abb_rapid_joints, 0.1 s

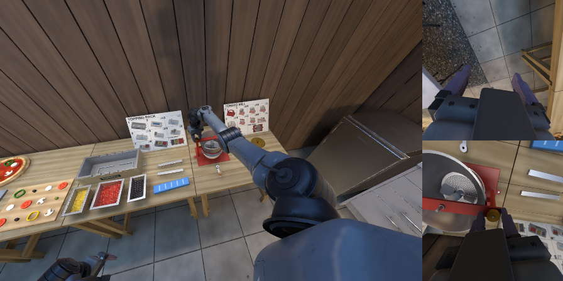R joints 41 44 27 28 -58 -79 -131, 467 -697 1019, 0 0 -100, 65 76 0, 38. L joints 30 -9 -20 70 10 -101 12, 569 59 1015, 0 0 -100, 0 -100 0, 94. Torso joints 616. Base. Head -74 48. Camera 182 -76 1748, 19 -64 -74, -96 -28 0
T_ROB_R: MoveAbsJ [41.3,43.5,27.3,27.9,-57.7,-79.3,-131.1], vmax, fine, tool0;
T_ROB_R: g_MoveTo 38.0;
T_ROB_L: MoveAbsJ [29.7,-9.4,-19.8,70.2,10.1,-101.3,11.9], vmax, fine, tool0;
T_ROB_L: g_MoveTo 94.0;
Set_torso [616.0];
Set_base [0.0,0.0,0.0];
Set_head [-73.9,48.0];

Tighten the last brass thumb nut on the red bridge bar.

T_ROB_R: MoveAbsJ [41.2,43.5,27.2,27.8,-57.5,-79.2,-131.3], vmax, fine, tool0;
T_ROB_R: g_MoveTo 33.0;
Set_base [0.0,-0.1,0.0];
Set_head [-73.7,48.0];
